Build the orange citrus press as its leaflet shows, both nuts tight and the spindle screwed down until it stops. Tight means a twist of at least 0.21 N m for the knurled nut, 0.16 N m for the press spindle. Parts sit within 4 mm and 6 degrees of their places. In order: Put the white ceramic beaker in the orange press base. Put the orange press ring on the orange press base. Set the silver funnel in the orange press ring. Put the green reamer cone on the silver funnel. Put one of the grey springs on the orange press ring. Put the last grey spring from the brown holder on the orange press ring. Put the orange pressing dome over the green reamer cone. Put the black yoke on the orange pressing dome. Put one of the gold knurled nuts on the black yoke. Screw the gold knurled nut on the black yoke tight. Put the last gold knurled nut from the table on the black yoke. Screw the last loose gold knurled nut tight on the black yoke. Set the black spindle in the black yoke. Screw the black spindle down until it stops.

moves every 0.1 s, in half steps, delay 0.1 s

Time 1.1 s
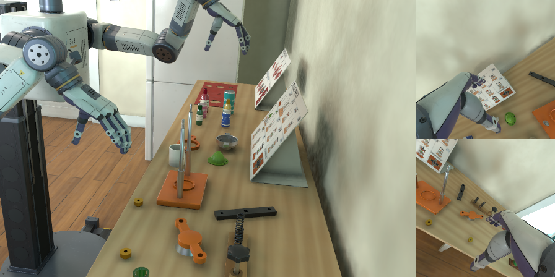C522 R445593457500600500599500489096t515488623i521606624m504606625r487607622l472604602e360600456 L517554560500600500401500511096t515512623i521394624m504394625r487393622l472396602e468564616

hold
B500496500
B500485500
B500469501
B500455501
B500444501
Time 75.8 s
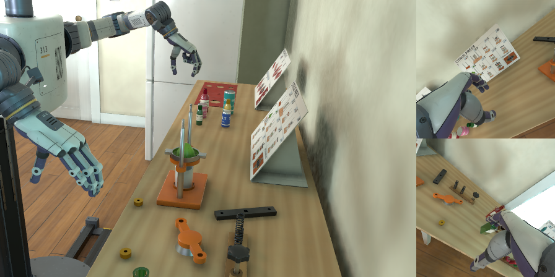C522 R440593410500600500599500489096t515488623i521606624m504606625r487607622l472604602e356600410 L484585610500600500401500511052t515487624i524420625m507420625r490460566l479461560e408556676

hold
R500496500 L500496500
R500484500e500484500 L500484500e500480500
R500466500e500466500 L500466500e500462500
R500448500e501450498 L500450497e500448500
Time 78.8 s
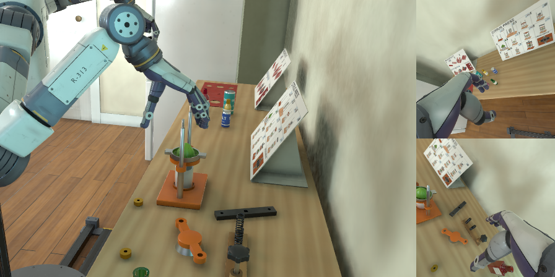C522 R488573446500600500594500534096t515488623i521606624m504606625r487607622l472604602e410580408 L439565645500600500406501466052t515487624i524420625m507420625r490460566l479461560e345536672

L498498499 B496492540
B497495526
B499498511
hold
hold
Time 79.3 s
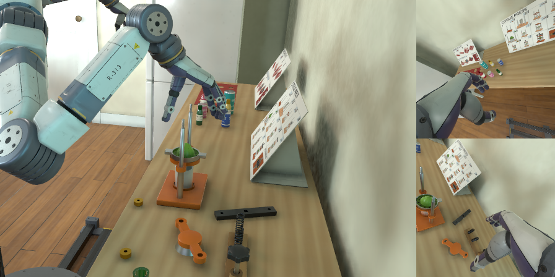C522 R495573457500600500590500543096t515488623i521606624m504606625r487607622l472604602e424580411 L426565649500600501410501457052t515487624i524420625m507420625r490460566l479461560e327536665

hold
hold
hold
hold
hold
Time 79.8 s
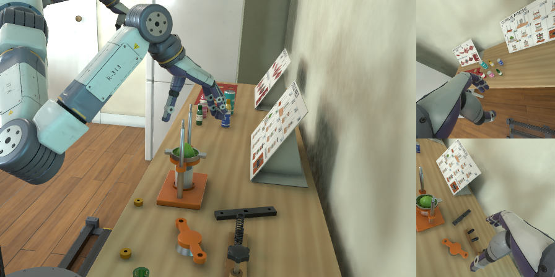C522 R495573456500600500590500543096t515488623i521606624m504606625r487607622l472604602e424580411 L426565649500600501410500457052t515487624i524420625m507420625r490460566l479461560e327536665

hold
Ri501500500r500492501l500499501
Ri502500500m501500500r500462496l502480507
Rm502500500r502437471l505448498
Ri502500500r502445450l507437471
Rr502472451l505457452
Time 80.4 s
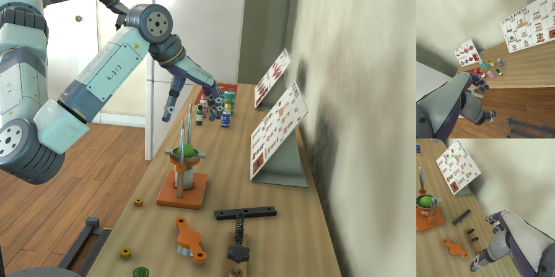C522 R495573456500600500590500543096t515488623i523605624m505606625r487568617l474582609e424580411 L426565649500600501410500457052t515487624i524420625m507420625r490460566l479461560e327536665

Rr501495472l502486460
Rl501500484
Rr500501497l501500498
R500500500500502500500r500500498l501500498
R498502496499510502500l500500498e495492493
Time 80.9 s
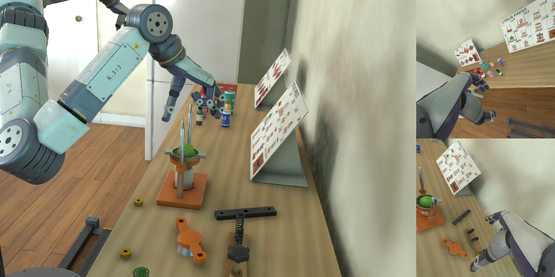C522 R495573457500600500590500543096t515488623i524605624m506606625r490540568l479538563e424580411 L426565649500600501410500457052t515487624i524420625m507420625r490460566l479461560e327536665

R494504488499526504500e487486487
R489504481498542506500l500500499e479474478
R487504477499554504500e474466475
R489502479497558500500e474460472
R492500481500556497500e478460476
